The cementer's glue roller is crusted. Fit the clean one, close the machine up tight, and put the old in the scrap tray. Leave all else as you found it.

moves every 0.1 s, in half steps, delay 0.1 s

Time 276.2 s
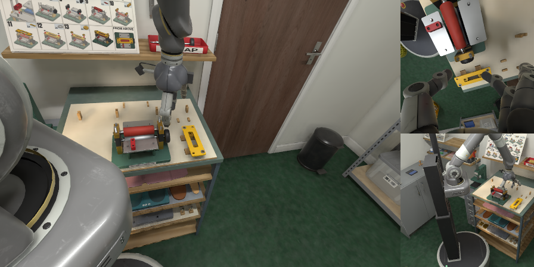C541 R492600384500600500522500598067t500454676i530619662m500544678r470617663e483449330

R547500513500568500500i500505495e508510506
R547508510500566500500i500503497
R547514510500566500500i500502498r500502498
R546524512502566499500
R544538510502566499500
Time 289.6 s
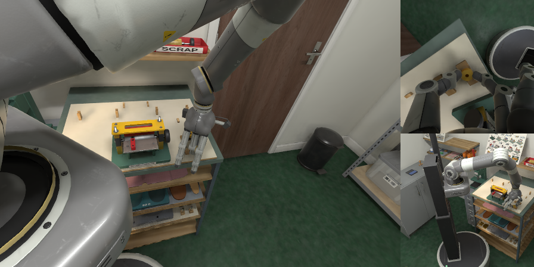C541 R516634380500600500470500405022t500476676i530613666m500521678r470610669e533487322

R500496500i500492505r500495503
R500492500i500492505r500494504
R497474500i500492505r500494503
R490452498500498500500
R475428495500494500500
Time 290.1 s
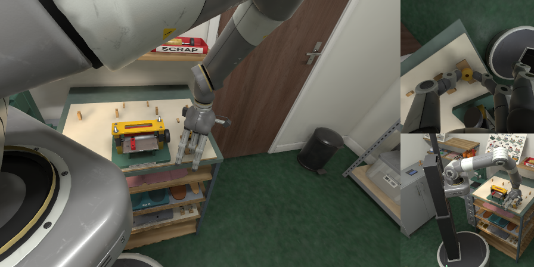C541 R515630380500600500470500405022t500476676i530601674m500521678r470603673e532482320

R460412492500492500500i500499500r500496502e482438471
R451406491498492501500r500494503
R448406491498490501500
R443408490498488501500i500498501
R434414489498488501500i500497501r500497501
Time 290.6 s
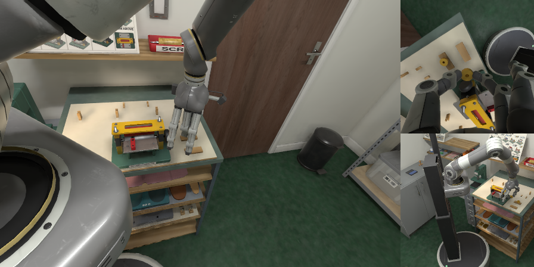C541 R503606378500600501478501402022t500476676i530599675m500521678r470597676e524463312

R423430488498486501500
R412452484498484501500
R401476483498482501500i500499500
R394494481498480501500e470490527
R394506481500480500500e471500537
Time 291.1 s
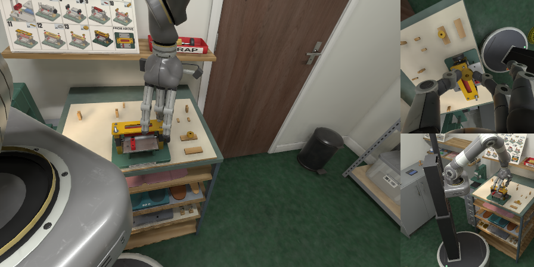C541 R483592374500600500491500400022t500476676i530595676m500521678r470594677e515454311

R394510481500480500500
R394518481498480501500
R402526482498482501500
R429536486501486502500
R457538491501492502500
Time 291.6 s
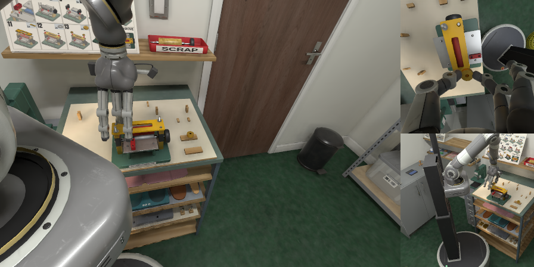C541 R452597368501600500511500401022t500476676i530595676m500521678r470594677e503456327

R483524496
R497506500
hold
R500498500
R500500500
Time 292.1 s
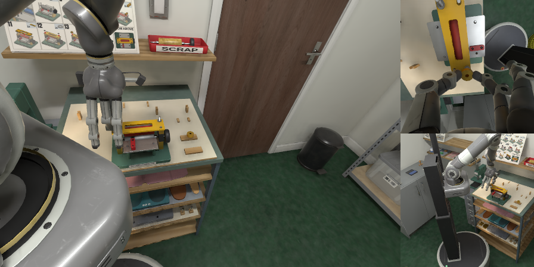C541 R448601367500600500513500401022t500476676i530595676m500521678r470594677e502458330

R500508500
R502514499
R501512502
hold
hold
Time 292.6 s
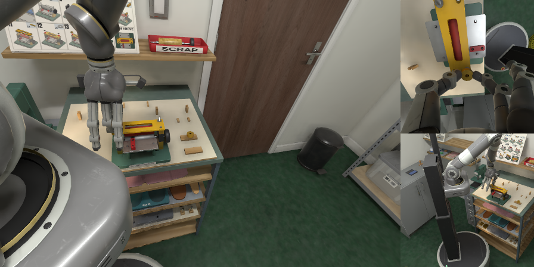C541 R448604367500600500513500401022t500476676i530595676m500521678r470594677e502460331

R502498499
hold
R500500500
R500504500
R500510500
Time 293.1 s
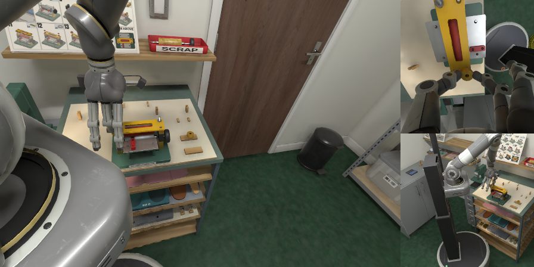C541 R448604367500600500513500401022t500476676i530595676m500521678r470594677e502460331

R500510500
R500506500500506500500
R499504498500544500500e458476503
R499500498500586500500e416450502
R499498498500602500500
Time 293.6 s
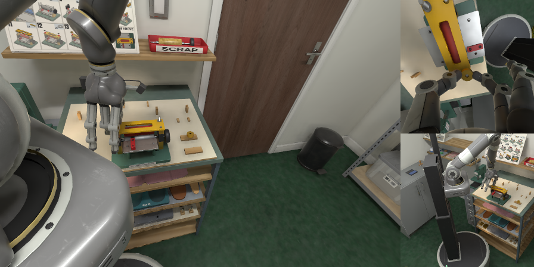C541 R448606367500600500479500402022t500476676i530595676m500521677r470594677e493455333

R500500500500602500500e456478500
R502500499500600500500
R499498498500600500500
R499500498500602500500
R500500500500604500500
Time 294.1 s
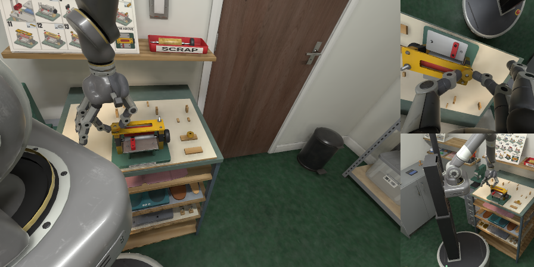C541 R448606367500600500411500454022t500476676i530595676m500521677r470594677e484451332

R499500498500606500500
R499500498500606500500
R499500498500604500500
R499500498500604500500
R499498498500606500500
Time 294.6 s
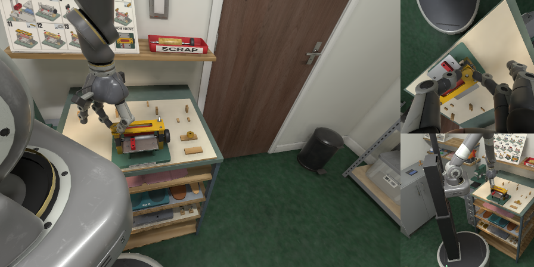C541 R448606367500600500420500560022t500476676i530595676m500521677r470594677e471447332

R499498498500606500500
R500500500500606500500
R500500500500604500500
R499498498500604500500
R500500500500606500500
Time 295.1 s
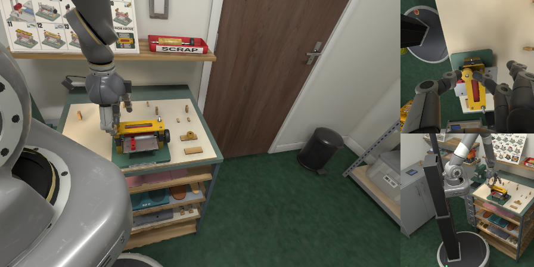C541 R448606368500600500509500600022t500476676i530595676m500521678r470594677e461446331

R500500500500606500500
R500498500500604500500
R500500500500604500500
R500500500500604500500
R500498500500604500500
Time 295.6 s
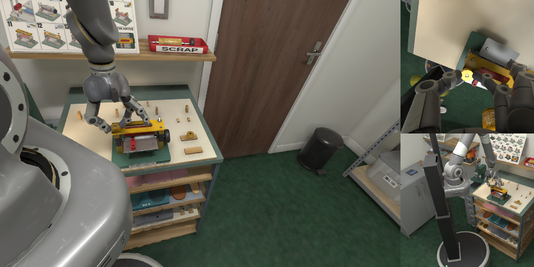C541 R448606368500600500585500553022t500476676i530595676m500521678r470594677e453445331

R500498500500606500500
R500500500500606500500e471502496
R500500500502604499500
R500498500502604499500
R500498500500604500500
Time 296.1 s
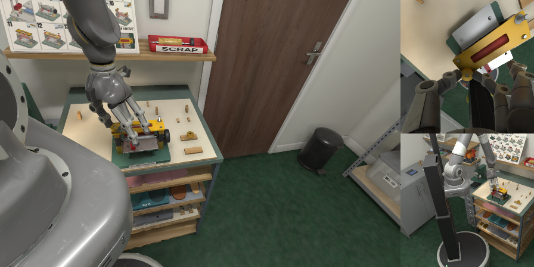C541 R448606368500600500584500446022t500476676i530595676m500521678r470594677e442446329

R500500500500604500500
R500498500500606500500
R500498500500604500500e459506495
R500500500500604500500
R500498500502604499500
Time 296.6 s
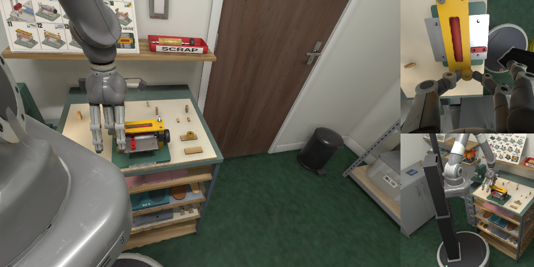C541 R448606367500600500508500400022t500476676i530595676m500521678r470594677e433448328

R499498498500602497500
R500500500500568500500e471510496
R500498500500526500500
hold
hold
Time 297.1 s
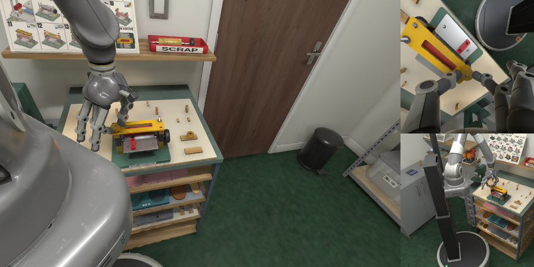C541 R448606367500600500448500414022t500476676i530595676m500521678r470594677e423450326

Rt500512496m500481494
Rt500505499m500492498
Rt500499500m500501500e489504499
R500500500500492500500t500498500m500502500
R500500500500454500500t500497499m500502499
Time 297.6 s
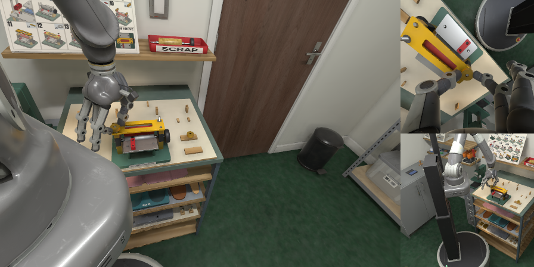C541 R448606367500600500451500413026t500474676i530595676m500523678r470594677e422451327

R502500499500414500500t500496500m500503500
R502500499500398500500t500494500i500512494m500506500r500513494
R500500500500396500500i500517491m500506500r500517491
R498500501500394500500t500497500i500517490m500504500r500517490
R500498500500394500500i500516489m500501500r500515490
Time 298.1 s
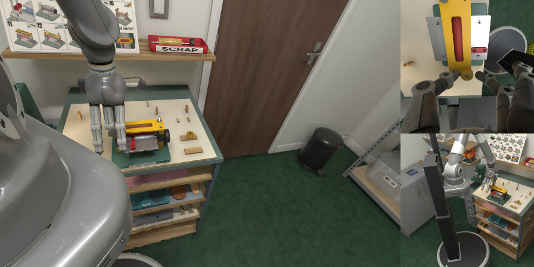C541 R448606367501600500541500409038t500468676i530610668m500530678r470610669e433447328

R500498500498396501500i500513490r500514489
R499500498498396501500i500510492
R500500500500394500500r500505496
R500500500500396500500r500503497
R500500500498396501500r500505496
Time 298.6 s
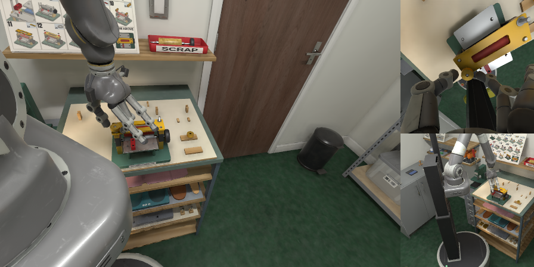C541 R448606367501600500598499478039t500468676i530624658m500530678r470621660e442446329

R500500500498396501500
R502500499500396500500
R502498499500396500500
R500498500498396501500
R500500500498396501500
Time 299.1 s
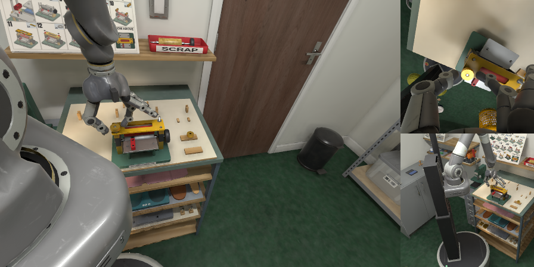C541 R448606367501600500562500578039t500468676i530624657m500530678r470625657e454445330

R500502500498396501500
R502500499500396500500
R502500499500396500500
R500500500500396500500
R500500500500396500500
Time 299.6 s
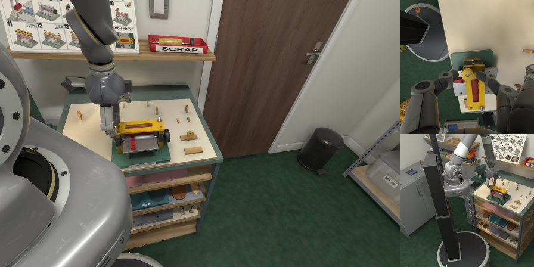C541 R448606367500600500475500597039t500468676i530624657m500530678r470625657e461446331

R500500500498396501500
R500500500498396501500e548510502
R501500502500396500500
R502500499500396500500
R499500498500396500500
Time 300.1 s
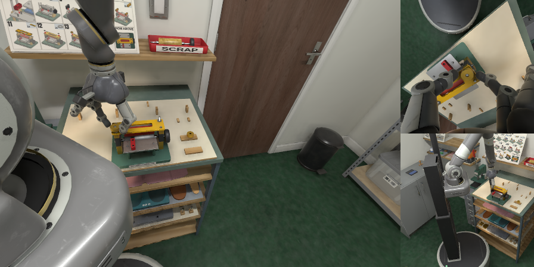C541 R448606367500600500404500529039t500468676i530624657m500530678r470625657e472448332

R500500500500396500500
R500500500500396500500
R500500500500396500500
R500500500500396500500
R500500500500396500500
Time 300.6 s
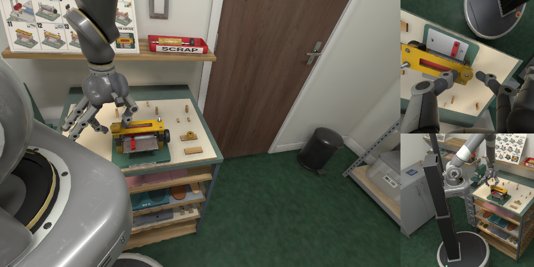C541 R448606367500600500425500434039t500468676i530624657m500530678r470625657e482451332

R501500502500398500500
R502500499500400500500
R500500500500404500500
R500500500500436500500
R500500500500476500500
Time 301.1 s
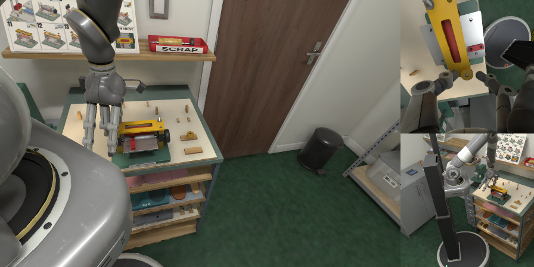C541 R448606367500600500512500401039t500468676i530624657m500530678r470625657e491455333

hold
hold
Rt500502500m500498500
Rt500505500m500495500
hold
Rt500505500m500495500
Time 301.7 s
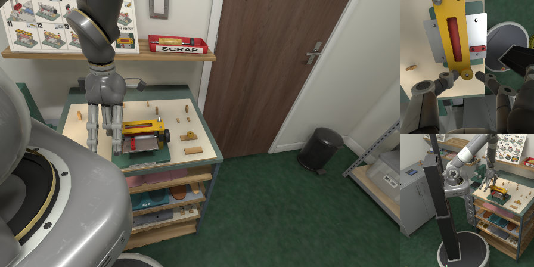C541 R448606367500600500513500401035t500470676i530624657m500528678r470625657e491455333

Rt500505500m500495500
R500500500500506500500t500505500m500495500
R500500500500542500500t500501500m500499500e473486499
R500500500500582500500t500505498i500498502m500492497r500498502
R500500500500600500500t500510496i500493506m500484494r500494505
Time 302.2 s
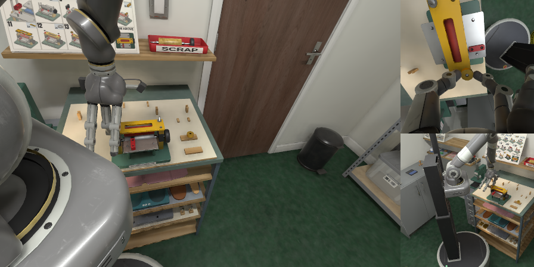C541 R448606367500600500500500400026t500474676i530624657m500523678r470625657e489454333

R500500500500606500500t500514494m500478491r500493506
R500498500500606500500t500514495i500492506r500492506
R500498500500606500500i500492506r500492506
R500498500500606500500i500492506m500479492r500492506
R500498500500604500500i500492505r500492505
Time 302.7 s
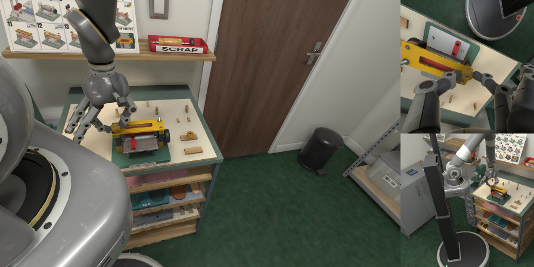C541 R448606367500600500415500447023t500476675i530615665m500521677r470615665e479450332

R500498500500604500500i500492505r500492505
R500498500500606500500i500492505r500492505
R502498499500606500500i500492505r500492505
R502498499500606500500
R499498498500606500500
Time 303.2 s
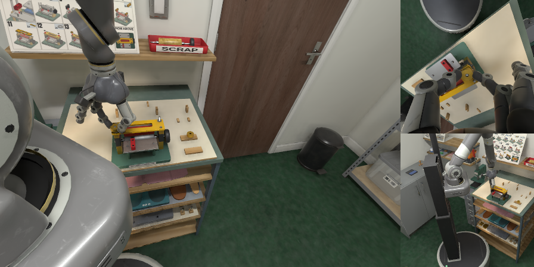C541 R448606368500600500410500544023t500476675i530602673m500521677r470603673e469447332

R499498498500604500500
R499498498500604500500
R499498498500604500500
R499498498500604500500
R499498498500606500500
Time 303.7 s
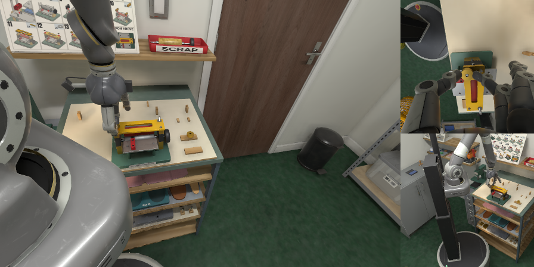C541 R448606368500600500501500600023t500476675i530599675m500521678r470600675e457446331

R499498498500606500500
R499498498500604500500
R500498500500604500500
R500498500500604500500
R500498500500604500500
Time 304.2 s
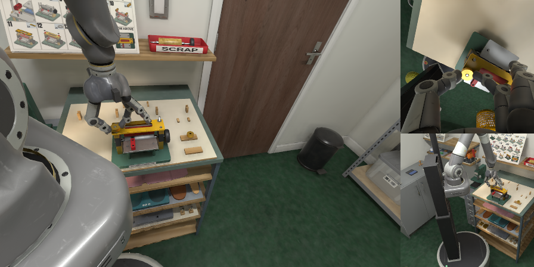C541 R448606367500600500586500551022t500476675i530599675m500522678r470600675e447446330

R500498500500606500500
R500498500500606500500
R500498500500604500500
R500498500500604500500
R500498500500604500500
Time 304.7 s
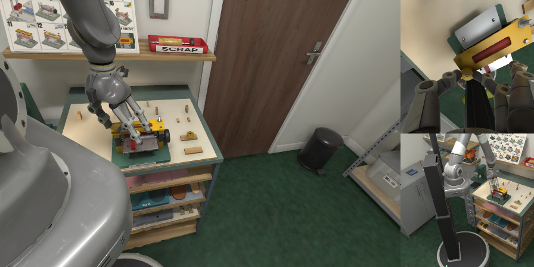C541 R448606367500600500588500453023t500476675i530599675m500522678r470600675e436447329

R500498500500604500500
R500498500502604499500
R500498500502604499500
R500498500500604500500
R500498500500606500500
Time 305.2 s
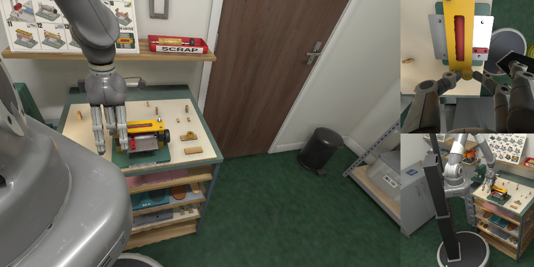C541 R448606367500600500506500400022t500476675i530599675m500522678r470600675e423451326

R500498500500600500500
R500498500500564500500
hold
R500498500500502500500
hold
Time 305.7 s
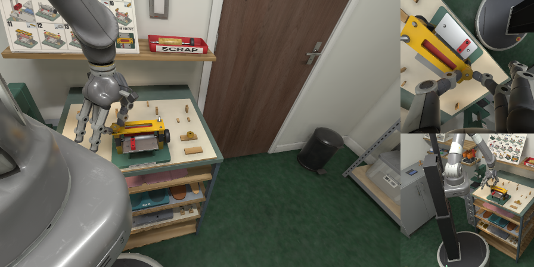C541 R448606367500600500449500414022t500476675i530599675m500522678r470600675e415454325

Rt500511497m500483494
Rt500504499m500493498
Rt500499500m500501500
Rt500498500m500502500
R500498500499494498500t500497500m500503500
R502498499499460498500t500496500m500503500
R502500499500418500500t500495500i500511493m500505500r500511493
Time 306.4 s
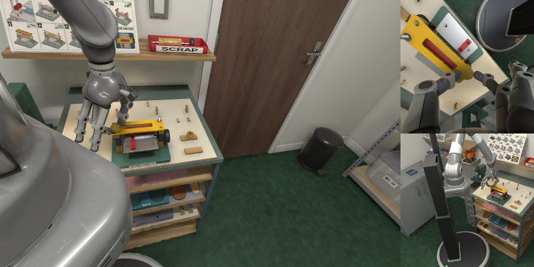C541 R448606368500600500454500411029t500473676i530599675m500525678r470600675e415454325

R502500499500398500500i500518488r500518488
R502500499500394500500i500519487r500519487e559478509
R499500498500394500500i500514489r500514490
R500500500498396501500t500499500i500509493r500508493
R500498500498396501500r500504496
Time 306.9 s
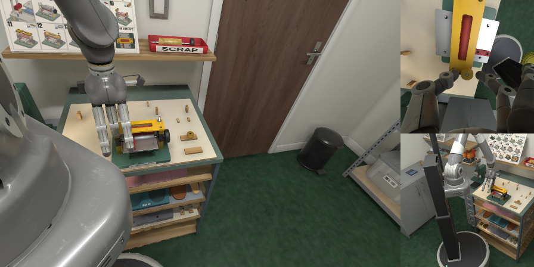C541 R448606367501600500557499418038t500469676i530622659m500529678r470622660e431448328

R500498500501396502500i500503498r500504497
R500500500501396502500r500503497
R500500500498394501500r500504496
R500500500498394501500i500501499r500502498
R500500500500396500500
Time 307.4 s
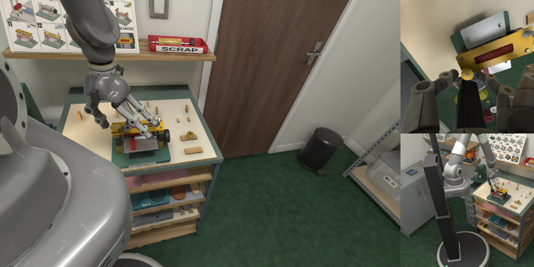C541 R448606367500600500600500497038t500468676i530623658m500529678r470624658e440446329

R502498499500398500500
R502498499500396500500
R500500500500396500500
R500500500498396501500
R500500500498396501500
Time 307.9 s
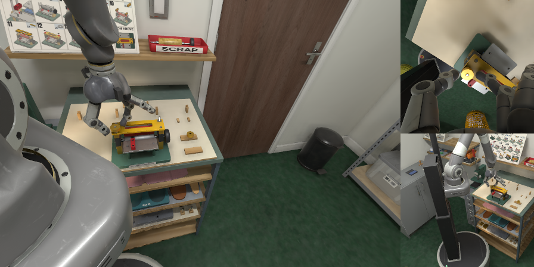C541 R448606367500600500555500583038t500468676i530623658m500529678r470625657e450445330

R502500499500396500500
R500500500500396500500
R500500500500396500500
R502500499500396500500
R502500499500396500500
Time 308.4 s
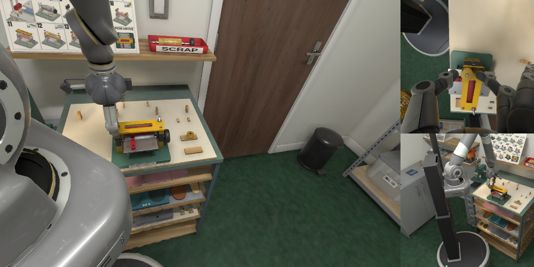C541 R448606367500600500458500591038t500468676i530623658m500529678r470625657e460446331

R500500500500396500500
R500500500500396500500
R500500500500396500500
R500500500500396500500
R500500500499396498500
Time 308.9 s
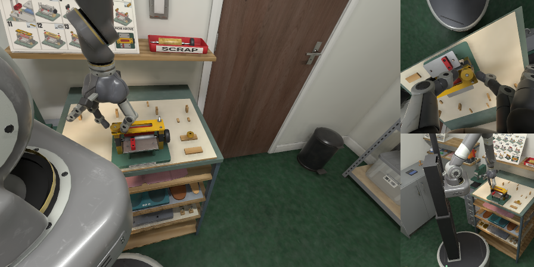C541 R448606367500600501401500511038t500468676i530623658m500529678r470625657e470447332

R501500502499396498500
R501500502500394500500
R500500500498394501500
R500500500500396500500
R500500500500396500500
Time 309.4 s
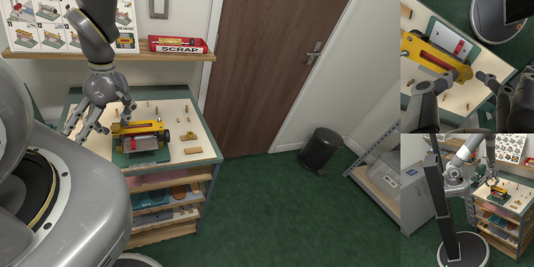C541 R448606368500600500447500415038t500468676i530623658m500529678r470625657e483451332

R499500498500398500500
R500500500500402500500
R500500500500434500500
R500500500500476500500
hold
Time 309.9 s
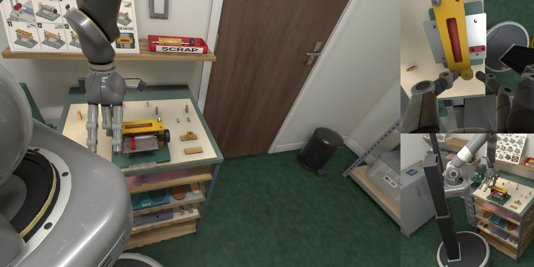C541 R448606368500600500514500401038t500468676i530623658m500529678r470625657e489454333

hold
Rt500502500m500497500
Rt500505500m500495500
Rm500495500
Rt500505500m500495500
Rt500505500m500495500
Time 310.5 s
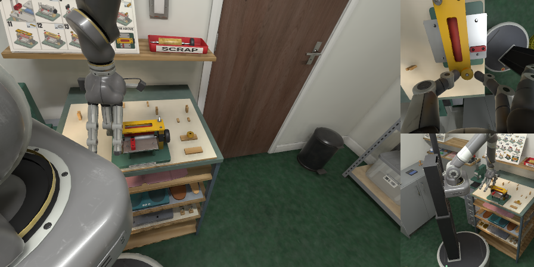C541 R448606367500600500514500401029t500472676i530623658m500525678r470625657e489454333

R500500500500508500500t500505500m500499500
R500500500500544500500t500502499i500501499m500495498r500499501
R500500500500582500500t500507497i500498502m500486495r500494505
R502500499500600500500t500512495i500494505m500478491r500493506
R500500500500604500500t500514495i500491507m500478491r500492506
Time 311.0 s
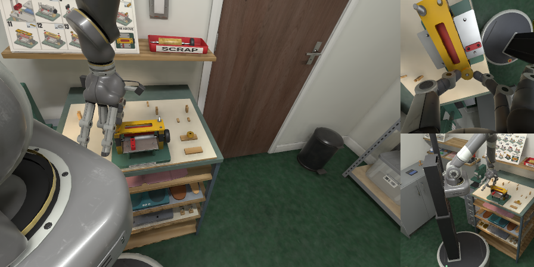C541 R448606367500600500471500404024t500475676i530622660m500522678r470621660e484452333

R500498500500606500500i500491507m500478492r500492506
R502498499500606500500i500494504r500492506
R502498499500606500500i500498502r500492505
R502498499500606500500r500492505
R502500499500604500500i500501499r500492505
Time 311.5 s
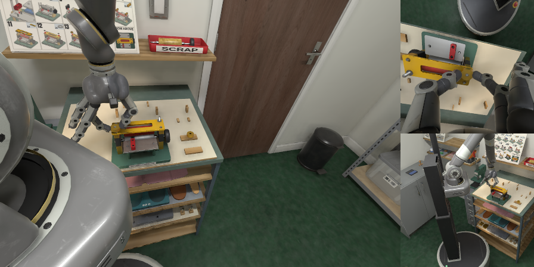C541 R448606367500600500403500475023t500475675i530608670m500522678r470609669e474448332

R502498499500604500500i500499501r500492505
R502498499500606500500i500496502r500492504
R502500499500606500500r500493503
R499500498500606500500
R499498498500604500500i500496502r500497502
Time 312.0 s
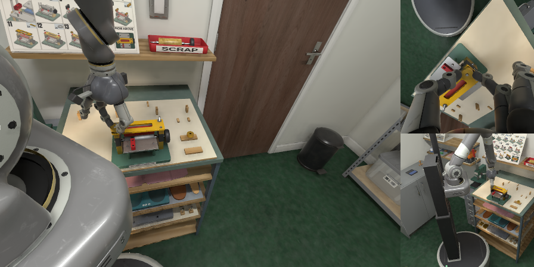C541 R448606368500600500428500570023t500476675i530604672m500522678r470597675e464446331

R502498499500604500500i500495502r500498501
R499500498500606500500
R499498498500604500500i500495502
R499498498500604500500i500495502
R499500498500606500500
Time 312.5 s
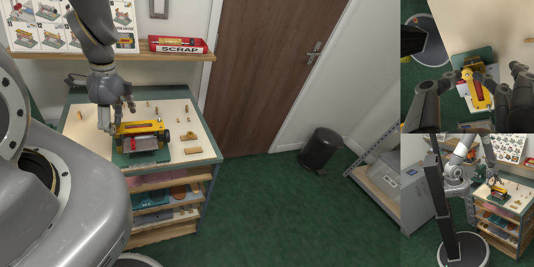C541 R448606368500600500522500598023t500476675i530598675m500522678r470595676e455445331

R500498500500604500500
R500498500500604500500
R499500498500604500500
R499498498500604500500
R500498500500606500500
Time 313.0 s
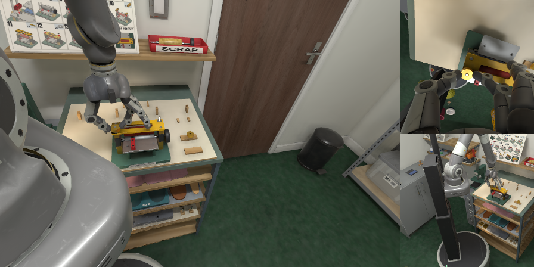C541 R448606367500600500591500542023t500476675i530595676m500522678r470595676e447446330

R500500500500606500500
R500498500500604497500
R500498500500604497500e459504495
R500500500500604500500
R500498500500604500500
